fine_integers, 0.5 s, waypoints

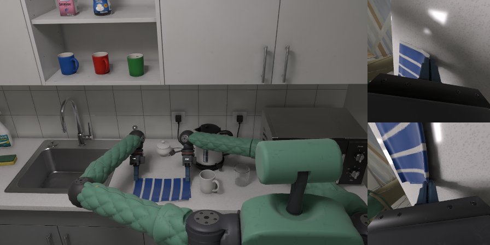R 712 347 942, -52 0 -86, 86 0 -52, 2. L 713 615 942, -51 0 -86, 86 0 -51, 2. Camera -633 254 2027, 87 7 -49, 6 -100 -3
71217,34661,94180,-19181,-19130,5322,240,71279,61463,94158,-19178,-19226,5252,230

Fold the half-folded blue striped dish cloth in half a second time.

73055,34592,95076,-19396,-19343,4954,2540,72996,61434,95184,-19383,-19452,4948,2530
